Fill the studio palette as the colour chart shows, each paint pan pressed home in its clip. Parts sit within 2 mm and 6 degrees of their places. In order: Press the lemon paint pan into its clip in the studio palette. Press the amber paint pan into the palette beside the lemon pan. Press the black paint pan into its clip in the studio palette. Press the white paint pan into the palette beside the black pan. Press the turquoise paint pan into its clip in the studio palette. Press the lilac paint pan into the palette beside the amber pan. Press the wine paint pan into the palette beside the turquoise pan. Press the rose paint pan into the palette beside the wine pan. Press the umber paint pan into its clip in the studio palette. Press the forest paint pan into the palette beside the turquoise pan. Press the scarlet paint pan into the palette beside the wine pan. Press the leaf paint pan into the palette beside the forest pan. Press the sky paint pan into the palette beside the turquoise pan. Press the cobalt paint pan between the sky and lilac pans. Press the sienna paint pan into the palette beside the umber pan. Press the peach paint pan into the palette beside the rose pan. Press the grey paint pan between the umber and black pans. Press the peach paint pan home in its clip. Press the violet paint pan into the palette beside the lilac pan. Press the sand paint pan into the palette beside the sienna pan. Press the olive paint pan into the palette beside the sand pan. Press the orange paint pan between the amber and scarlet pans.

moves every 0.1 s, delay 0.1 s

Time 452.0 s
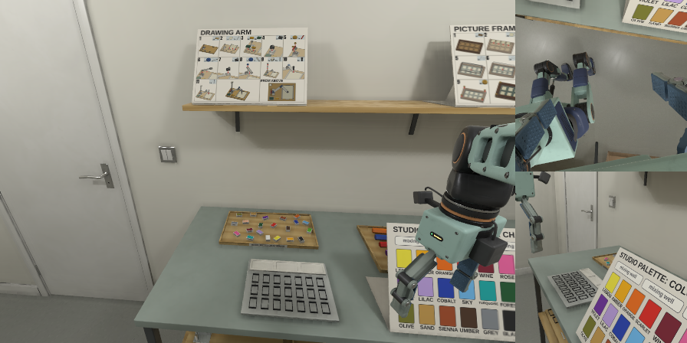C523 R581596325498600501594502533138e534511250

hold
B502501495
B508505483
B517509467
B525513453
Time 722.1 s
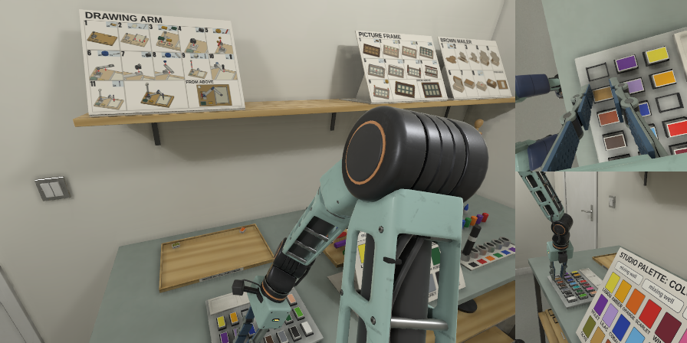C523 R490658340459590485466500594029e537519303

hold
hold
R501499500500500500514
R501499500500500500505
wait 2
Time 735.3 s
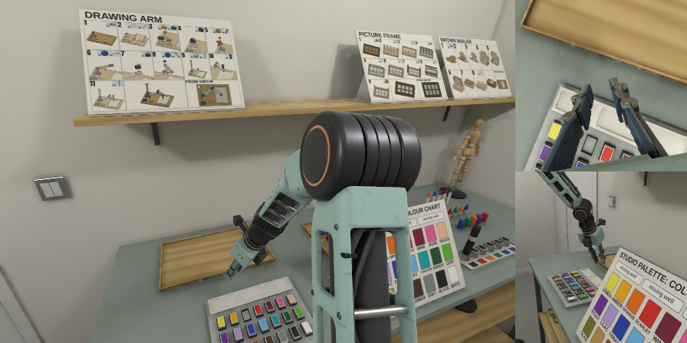C523 R482645392463588529560499580028e526520307

R502498532502519500500
R500499531501518500500
R499500532501518500500
R500500532501518500500
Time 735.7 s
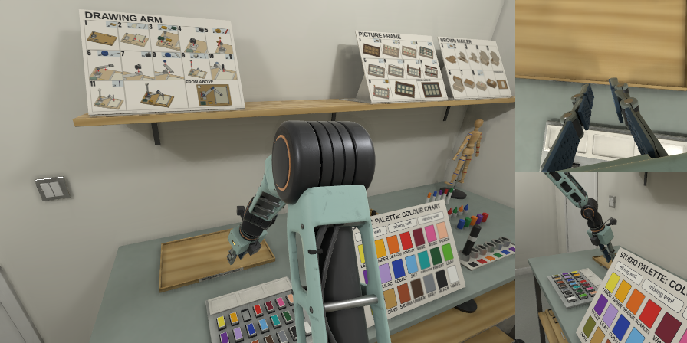C523 R483644406472587539580499560028e518523311

R500498532501519500500
R501499532501519500500
R501501532501518500500
R501503532501519500500
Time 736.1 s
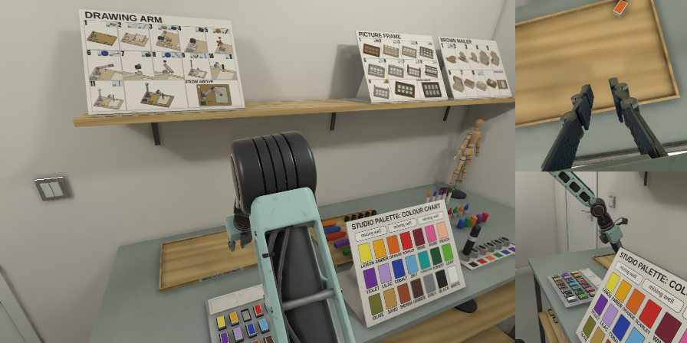C523 R484644421483587546593499536028e505528316

R500502533502519500500
R499502533502518500500
R501503533501518500500
R501503533501518501500
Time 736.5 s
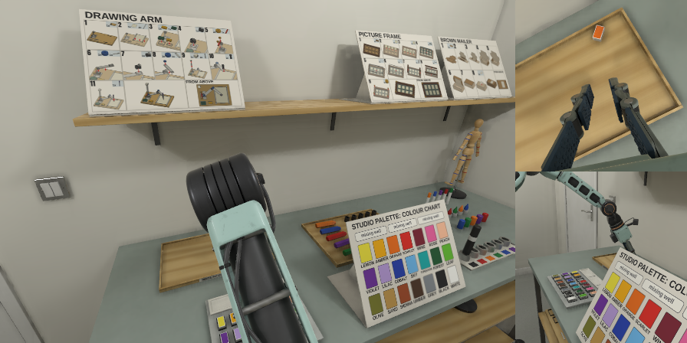C523 R485645435497587550600499509028e491537321

R500502533502518501500
R501503533502519500500
R501505532501519500500
R500506532501518500500
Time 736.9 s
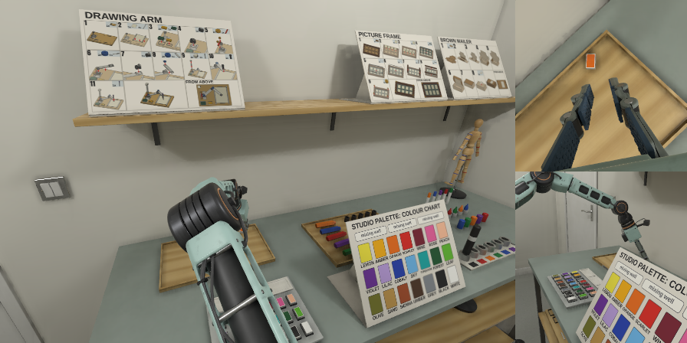C523 R486646449510586550598500480028e480554329

R501506532502517500500
R500511530502512500500
R499515527501506501500
R499515520501502501500
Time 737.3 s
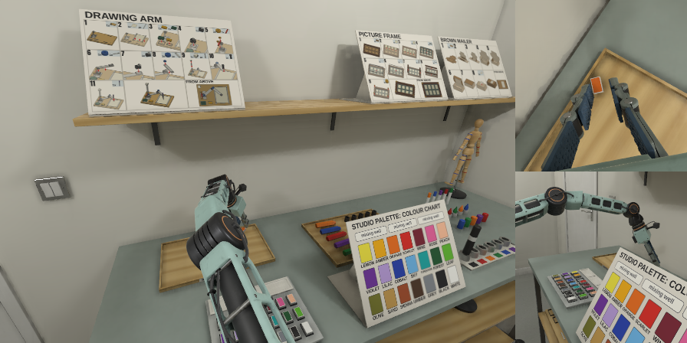C523 R486650461521586547591499459028e482576341

R499514510
R498511503
R499509501501500500500
R500508501
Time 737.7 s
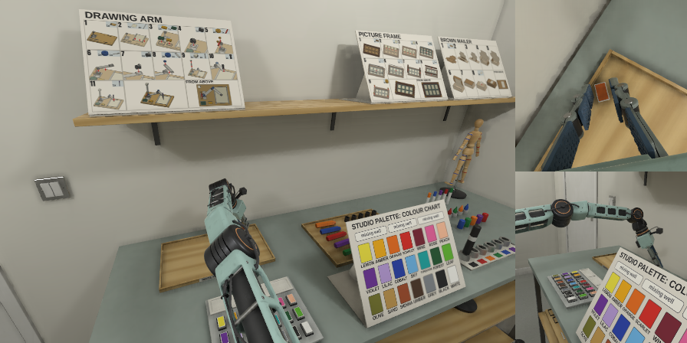C523 R486656465521586547591500458028e488588346

R500506501
R499503501
hold
R500500500
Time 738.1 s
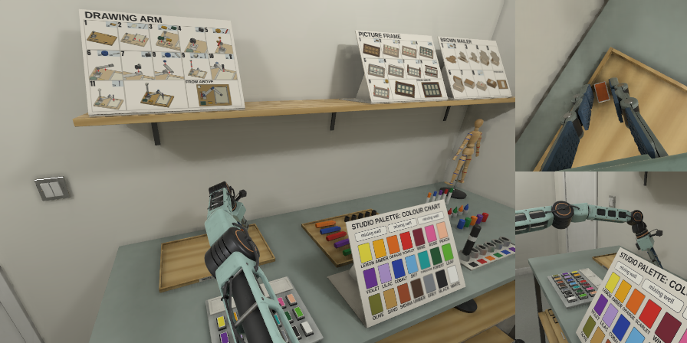C523 R486659465522585547591500458029e488589347

hold
hold
hold
R500501500500500500496
R501502500500500500484
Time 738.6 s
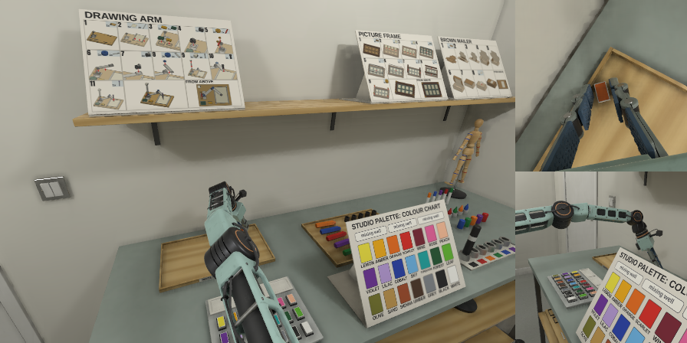C523 R486659465521585547591500458029e488589347

hold
R500501500
hold
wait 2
R500495499500500500490
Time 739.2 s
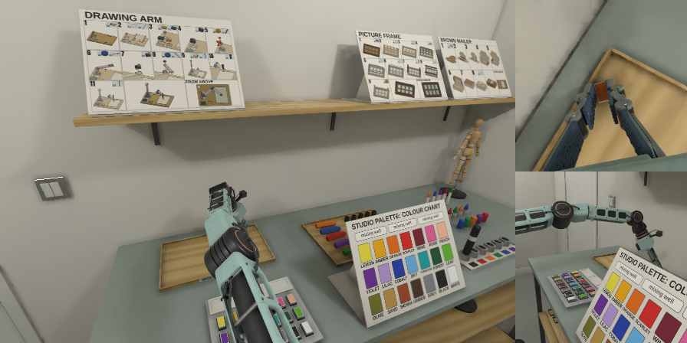C523 R486659465522585547591500458018e487589347

R500488497
R500481490500498500500
R502479480500495500500e475454476
R502481470500493500500
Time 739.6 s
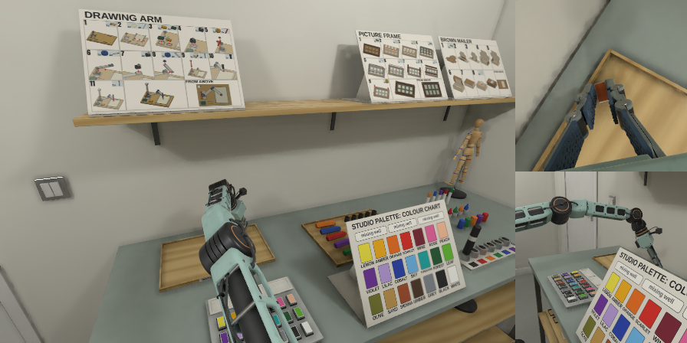C523 R486655463521585548591500459018e484582344

R504485462500492500500
R505489457499491499500
R505492452498490499500
R505494449498490499500
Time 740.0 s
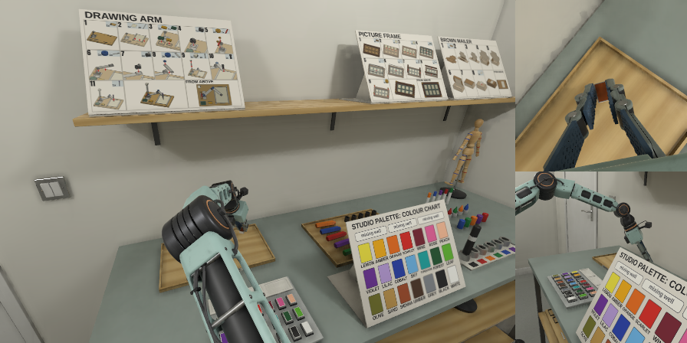C523 R487647448514585551596501472018e476558329

R505497448499490499500
R505499449498489500500
R506498450498489500500
R507497452499489500500
